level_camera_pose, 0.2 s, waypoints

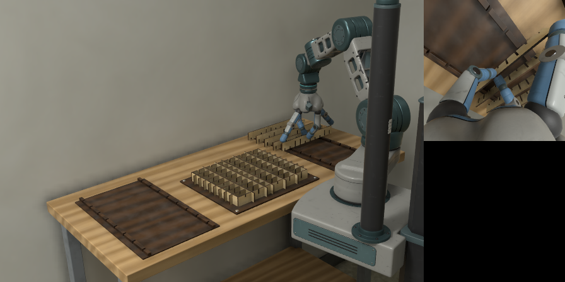R 311 734 1866, 1 100 0, -61 0 79, 0, tips 0 -6 157, 122 0 140, 0 10 157, -123 0 139. Base. Camera 776, -2 37 93, 100 4 0
R578684716501600500439500579000t500500500i500500500m500500500r500500500 B500500500

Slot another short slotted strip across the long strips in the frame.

R578678716501600500439501579000t500528477i493500505m500460464r507500506
